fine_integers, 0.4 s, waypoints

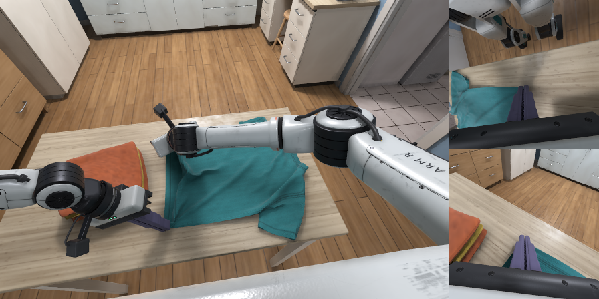R 605 118 821, 63 34 -70, 47 -88 1, 1. L 316 123 819, -5 -43 -90, 0 90 -43, 2. Base. Head -8 54. Camera 141 -11 1360, 58 -8 -81, -14 -99 0
60508,11755,82057,-26518,-6728,-11226,148,31647,12291,81874,-139,-30195,6767,219,0,0,0,-1385,9415

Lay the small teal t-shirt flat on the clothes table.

60409,11821,81720,-26612,-6736,-11026,2248,31727,12464,81875,-119,-30161,6652,2221,-23,5,0,-1385,9412
